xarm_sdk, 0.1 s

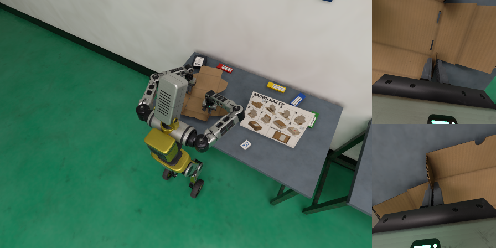R 426 -67 56, -6 -1 -100, -19 98 0, 2. L 529 194 69, -23 -6 -97, -23 97 0, 12. Base. Camera -351 -491 1459, 37 33 -87, 54 -84 -9
right.set_servo_cartesian([425.6, -67.2, 56.1, 179.9, -3.7, -168.8])
right.set_gripper_position(16)
left.set_servo_cartesian([528.8, 193.9, 69.2, -179.9, -13.9, -166.8])
left.set_gripper_position(89)
base.move(0.0, 0.0, 0.0)

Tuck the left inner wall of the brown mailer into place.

right.set_servo_cartesian([425.6, -67.2, 55.9, 180.0, -3.8, -168.9])
right.set_gripper_position(0)
left.set_servo_cartesian([528.9, 194.2, 69.2, -180.0, -13.8, -166.7])
